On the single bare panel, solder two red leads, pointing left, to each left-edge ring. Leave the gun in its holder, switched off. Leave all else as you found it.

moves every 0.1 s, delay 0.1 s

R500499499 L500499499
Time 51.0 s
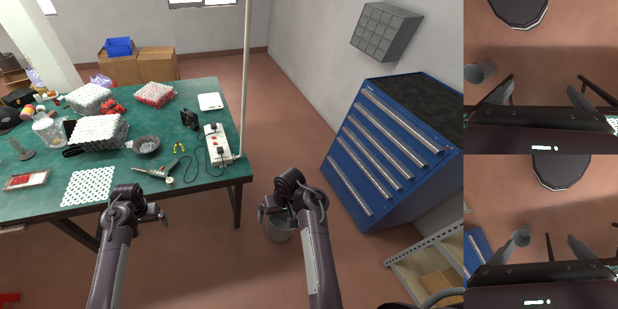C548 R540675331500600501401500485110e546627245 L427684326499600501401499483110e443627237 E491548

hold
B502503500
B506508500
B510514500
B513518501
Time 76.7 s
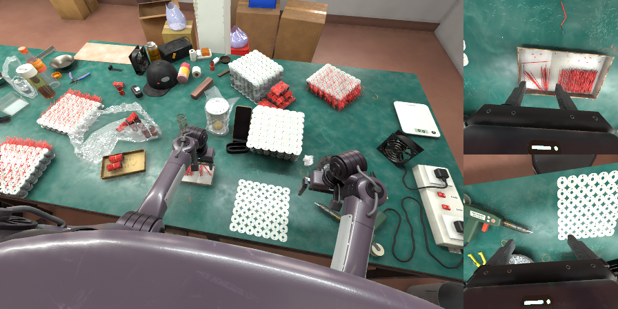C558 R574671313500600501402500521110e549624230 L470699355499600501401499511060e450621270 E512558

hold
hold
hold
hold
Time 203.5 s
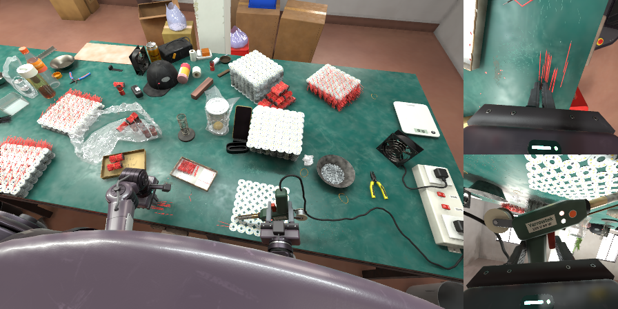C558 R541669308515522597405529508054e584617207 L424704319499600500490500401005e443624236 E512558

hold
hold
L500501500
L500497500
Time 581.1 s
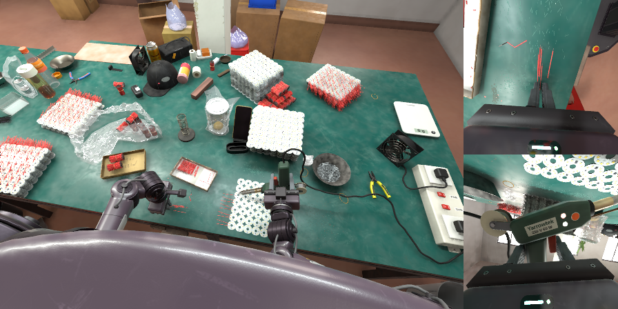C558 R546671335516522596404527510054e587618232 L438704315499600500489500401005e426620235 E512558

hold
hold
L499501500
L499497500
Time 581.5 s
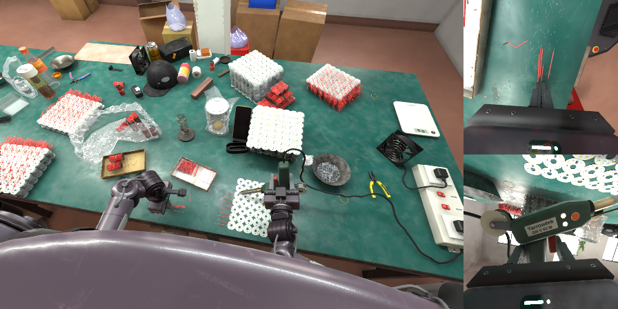C558 R546671335516522596404527510054e587618232 L438704315498600500490499401001e426621235 E512558

L501492500
L513489502
L525488506
L534491511501502502500
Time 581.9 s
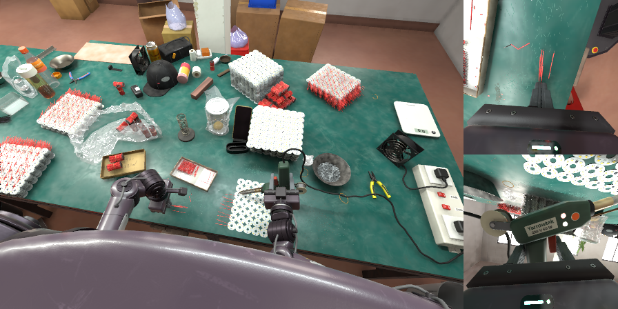C558 R546671335516522596404527510054e587618232 L441702315499600500490500401000e429621234 E512558

R500499499 L539494514501504503500
L540496515501505504500
L540498516501505504500
L540499517501505504500
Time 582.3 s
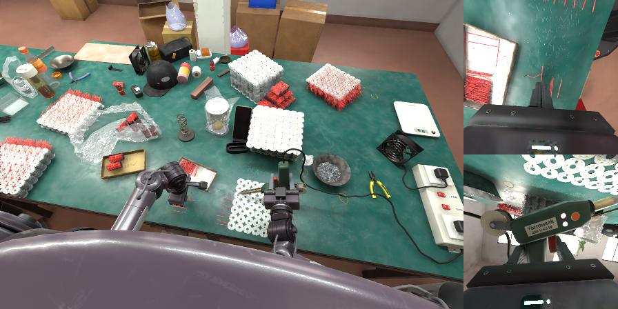C558 R546671335516522596404527510054e587618232 L457699321494600501485500401000e430622241 E512558

L541498517501505504500
L542497516501504504500
L542497515501504503500e516498535
L541497514501505503500
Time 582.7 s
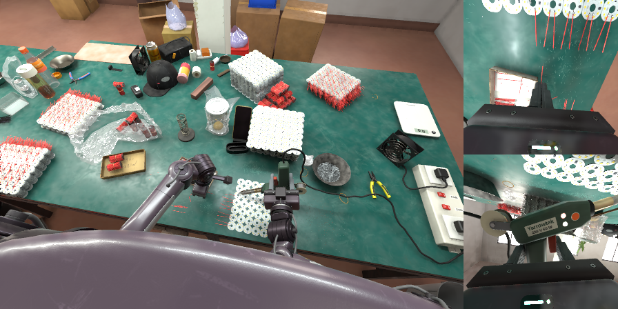C558 R546671335516522596404527510054e587618232 L476699329488599503478500403000e434623255 E512558

L539498513501505503500
L530501505
L520503497
L510505494501500500500
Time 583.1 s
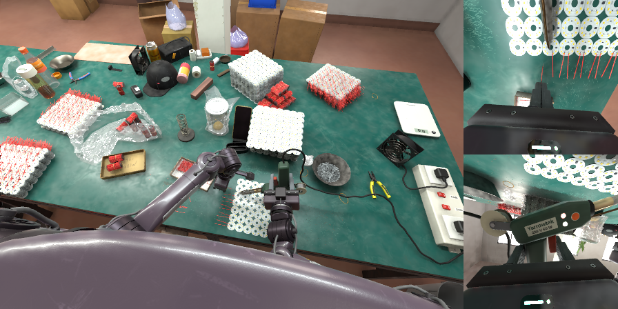C558 R546671334516522596404526510054e587618231 L492699334484599504472500404000e442622267 E512558

L503505494
L499504495
L498504496
hold
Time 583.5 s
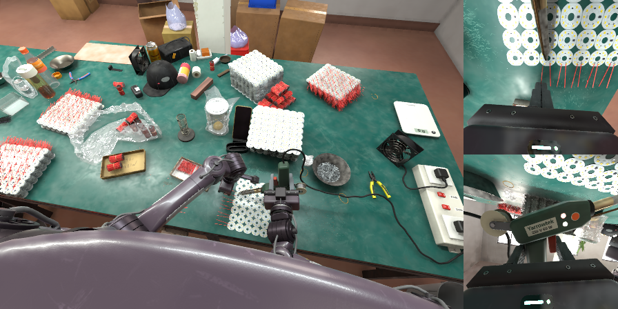C558 R546671334516522596404527510054e587618232 L495701332483598505472500404000e443622268 E512558

hold
hold
hold
hold
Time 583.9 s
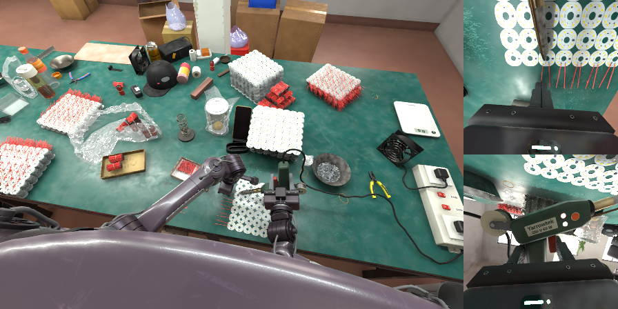C558 R546671334516522596404527510054e587618232 L494702332484598505472500404000e443622267 E512558

L499499499
hold
hold
hold
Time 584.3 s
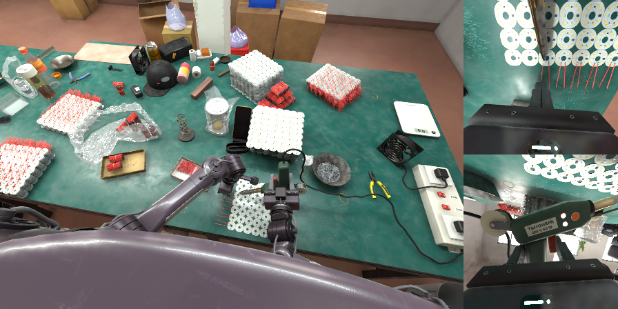C558 R546671334516522596404527510054e587618232 L494702332484599505472500404000e443622267 E512558

hold
hold
hold
L500501498
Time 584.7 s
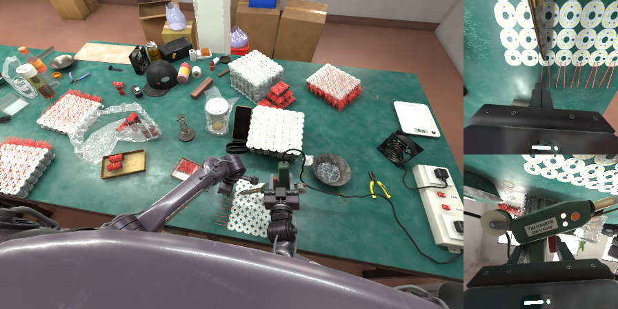C558 R546671334516522596404527510054e587618232 L494702332484599505472500404000e442622267 E512558

R499499499 L501502497
R499500500 L501502497
L501502498
R499499500
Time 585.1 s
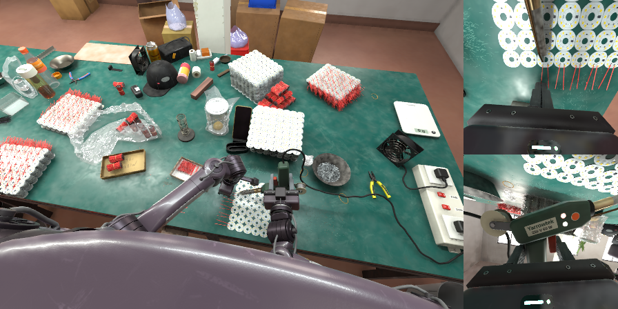C558 R546672335516522596404527510054e586618232 L495703331483598505472500404000e443622267 E512558

L500501499
hold
hold
hold
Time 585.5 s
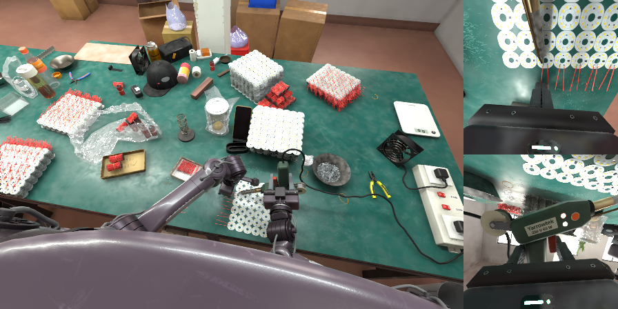C558 R546672335516522596404527510054e586618232 L495703331484599505472500404000e443622268 E512558

R498499500 L499500498
R497500500
R498501500 L499500498
R499502499
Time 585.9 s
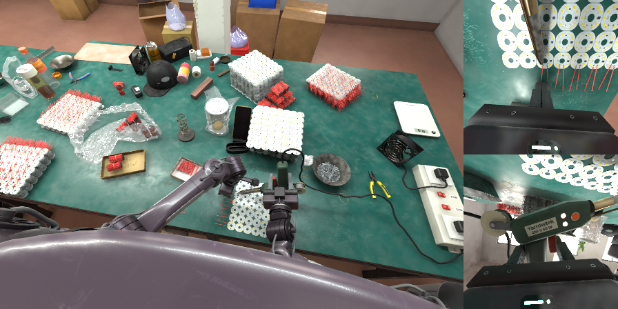C558 R545672335516522596404527510054e586618232 L495703331484599505472500404000e442622267 E512558

R499502499
R499502499
L499500499500501500500
hold
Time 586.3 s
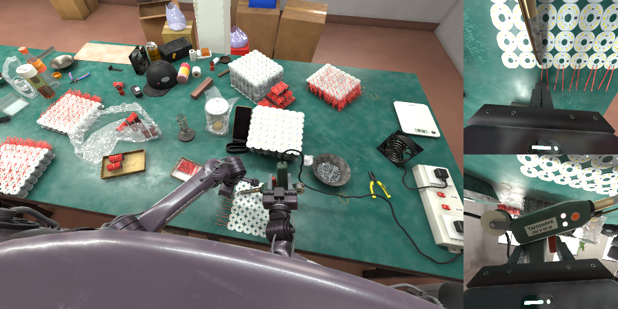C558 R545673335516522596404526510054e585619232 L495703331484599505472500404000e442622267 E512558

R498500499
hold
hold
hold
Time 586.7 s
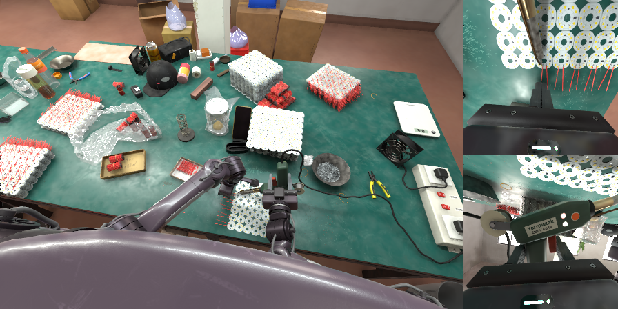C558 R545673335516522596404525510054e585619232 L495703331484599505471500404000e442622267 E512558

hold
hold
hold
hold
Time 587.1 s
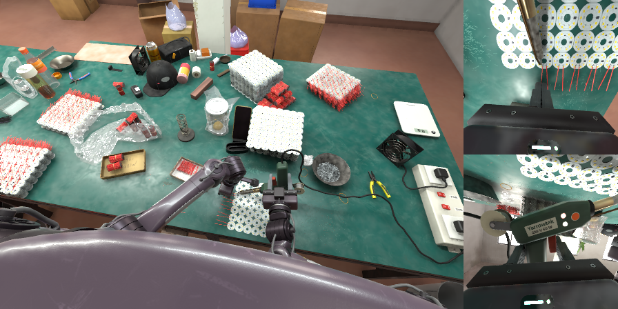C558 R545673335516522596404526510054e585619232 L495703331484599505471500404000e442622267 E512558

hold
hold
R498498499
R498495499
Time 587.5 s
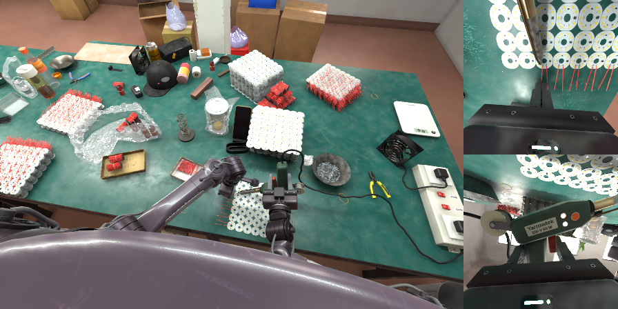C558 R545673335516522596404526510054e585619232 L495703331484599505471500404000e442622267 E512558

R498496498 L498500500
R499498498 L498500501
R499500498
R499501499
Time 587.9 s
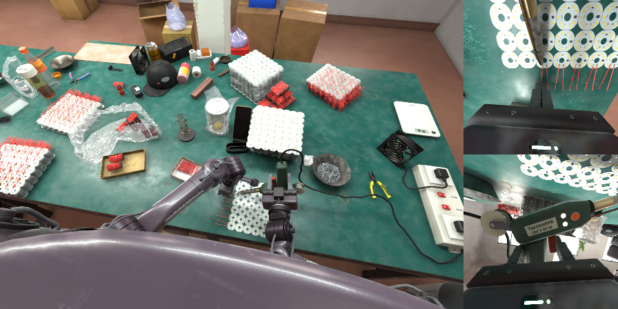C558 R545672335516522596404526510054e585619232 L495703331484599505471500404000e442622267 E512558

R500502499 L499500500
R500502499
hold
hold
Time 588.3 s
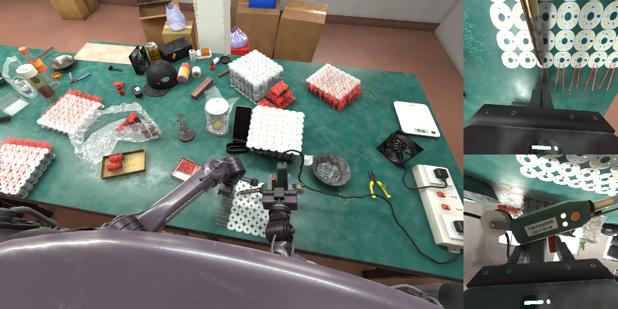C558 R545673335516522596404525510054e585619232 L494703331484599505471500404000e442622268 E512558

hold
hold
hold
hold
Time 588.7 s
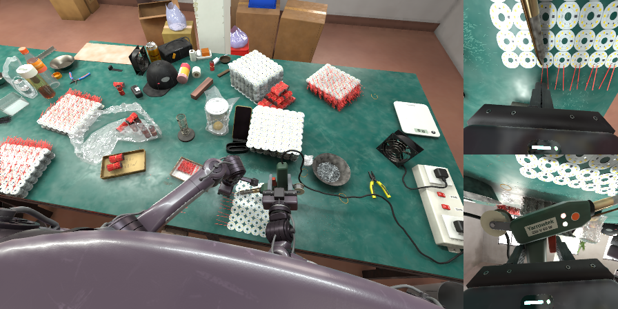C558 R545673335516522596404525511054e585619232 L494703331484599505471500404000e442622268 E512558

hold
R499500499
hold
hold
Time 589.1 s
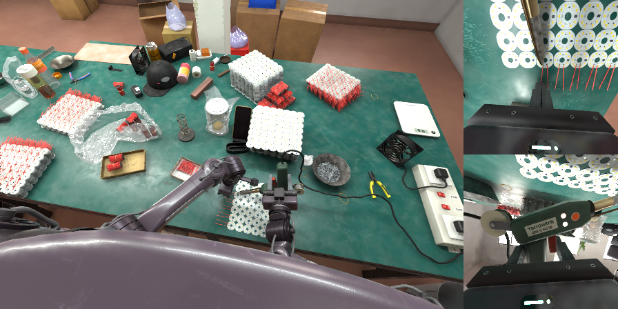C558 R545673335516522596404525511054e585619232 L494703331484599505471500404000e442622268 E512558

hold
hold
hold
hold
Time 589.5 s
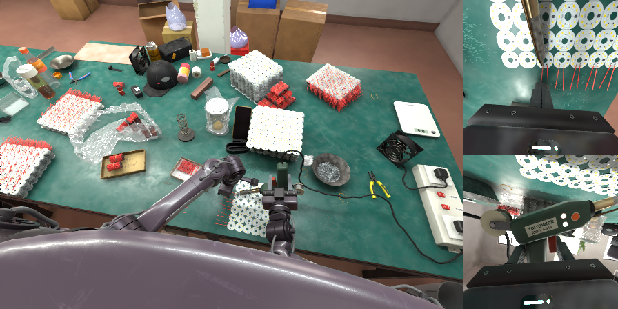C558 R545673335516522596404525511054e585619232 L494703331484599505471500404000e442622268 E512558

hold
hold
R499500499
hold
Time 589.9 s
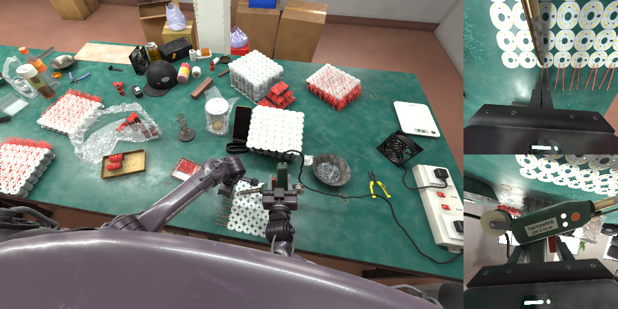C558 R545673335516522596404525511054e585619232 L494703331484599505471500404000e442622268 E512558

hold
R500497499
R502494498
R506490499
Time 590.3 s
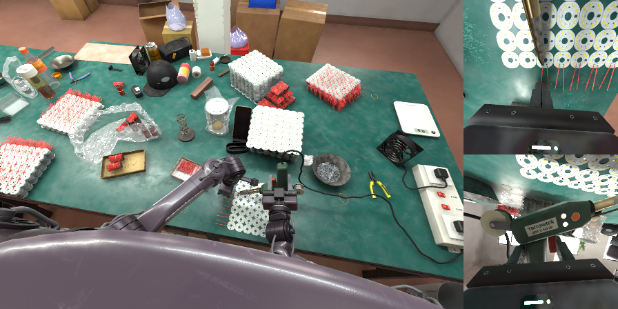C558 R545673335516522596404526510054e585619232 L494703331484599505471500404000e442622268 E512558

R507490500
R504493500
hold
hold
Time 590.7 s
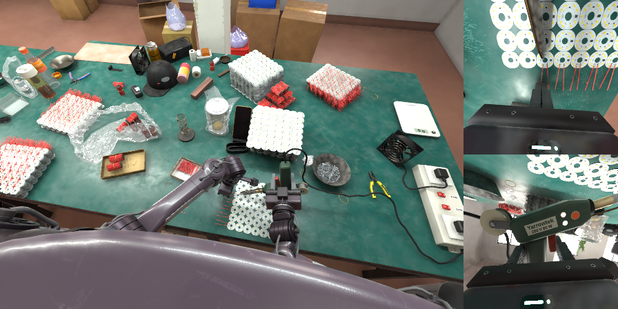C558 R547670334516522596404527510054e588617231 L494703331484599505471500404000e442622267 E512558

hold
hold
R500499499
L499498499
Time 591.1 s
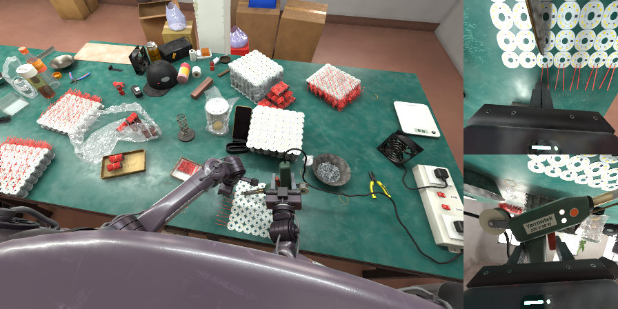C558 R547670334516522596404527510054e588617231 L495703331484599505471500404000e442622267 E512558

L499497499
L498497500
L497497500
L497498500
